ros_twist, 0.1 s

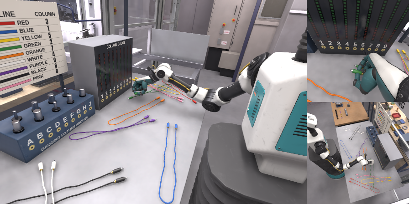R 582 -390 46, 20 45 -87, 91 -41 0, 2, tips 17 34 106, 18 57 108, 7 45 63, -10 42 56, -22 42 51. Base. Camera 245 474 515, 22 -85 -48, -95 -29 8

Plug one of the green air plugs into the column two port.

twist: {linear: {x: 0.059, y: 0.021, z: 0.080}, angular: {x: 0.00, y: 0.00, z: -0.18}}
gripper: {position: 0.000}
thumb: {thumb_x: 0.000, thumb_y: 0.000, thumb_z: 0.000}
index: {index_x: 0.000, index_y: 0.000, index_z: 0.000}
middle: {middle_x: 0.000, middle_y: 0.000, middle_z: 0.000}
ring: {ring_x: 0.000, ring_y: 0.000, ring_z: 0.000}
little: {little_x: 0.000, little_y: 0.000, little_z: 0.000}
cmd_vel: {linear: {x: 0.000, y: 0.000}, angular: {z: 0.00}}
